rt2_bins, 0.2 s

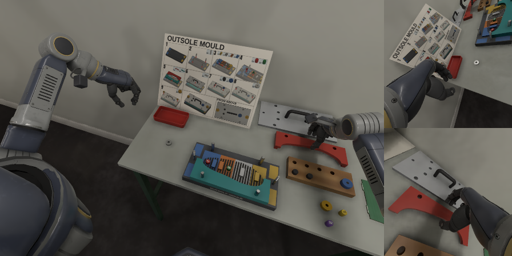R 645 -250 45, 0 0 -100, 100 0 0, 52, tips 15 13 125, 24 80 125, 6 80 125, -10 40 66, -22 39 60. L 486 401 163, 0 0 -100, -71 71 0, 24, tips 15 -27 125, 23 -66 125, 7 -66 125, -10 -40 66, -21 -39 59. Base. Camera 106 27 607, 60 22 -77, 34 -94 0

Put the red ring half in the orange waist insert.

0 129 129 118 128 128 128 117 128 128 128 128 128 128 128 128 128 128 128 128 128 128 128 128 128 128 128 128 128 192 128 128 128 128 128 128 128 128 128 128 128 128 128 128 128 128 128 128
